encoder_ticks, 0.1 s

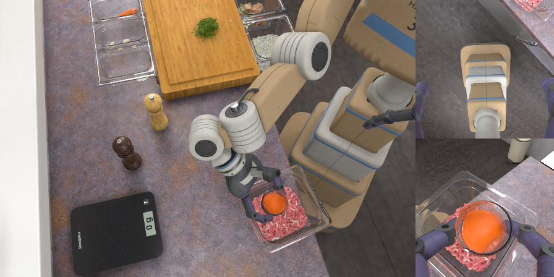R joints 71 -7 35 32 46 -108 -50, 552 -159 1055, 0 74 -67, 100 0 1, 43, tips 0 -31 146, 0 28 146. L joints 141 -14 -119 83 -51 53 -77, 347 -4 1189, 0 0 -100, 0 -100 0, 126, tips 0 75 146, 0 -74 147. Torso joints 600. Camera 757 -202 1763, -34 -21 -92, -53 85 0
2857,1965,2446,2407,2570,823,1477,43,0,-31,146,0,28,146,3654,1889,692,2992,1469,2656,1173,126,0,75,146,0,-74,147,600

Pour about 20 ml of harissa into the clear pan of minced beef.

2866,1970,2460,2388,2556,832,1490,28,0,-14,141,0,3,138,3654,1890,692,2993,1469,2656,1173,126,0,75,146,0,-74,147,600
